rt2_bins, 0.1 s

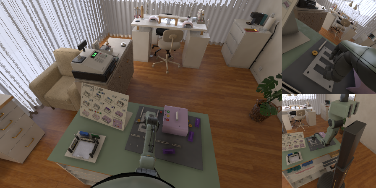R 686 -159 47, 8 8 -99, 94 -34 5, 14, tips 22 32 129, 23 78 130, 8 52 90, -13 48 80. Base. Camera 110 -13 990, 69 -11 -72, -16 -99 0

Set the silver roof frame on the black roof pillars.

0 128 128 128 128 128 128 230 128 127 128 128 127 128 128 128 127 128 128 128 128 128 128
